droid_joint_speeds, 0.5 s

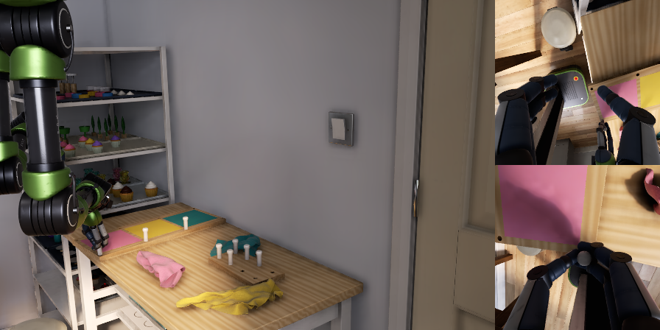R joints -55 -12 102 34 -51 112, 278 133 829, 21 18 -96, 27 -95 -12, 0, tips 0 -3 143, 12 9 146, -12 1 143. L joints 65 -22 134 -139 104 -72, 241 401 961, 0 0 -100, 94 -35 0, 60, tips 0 39 145, 12 -38 146, -12 -37 146. Torso joints 710. Base. Camera -204 -1303 1383, 59 78 -21, 80 -60 -3

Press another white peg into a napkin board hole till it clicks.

[0.00, 0.00, 0.03, -0.01, -0.02, 0.02, 1.00, 0.000, 0.000, 0.000, 0.000, 0.000, 0.000, 0.000, 0.000, 0.000, 0.00, 0.00, 0.00, 0.00, 0.00, 0.00, 0.52, 0.000, 0.000, 0.000, 0.000, 0.000, 0.000, 0.000, 0.000, 0.000, 0.000, 0.000, 0.000, 0.000]
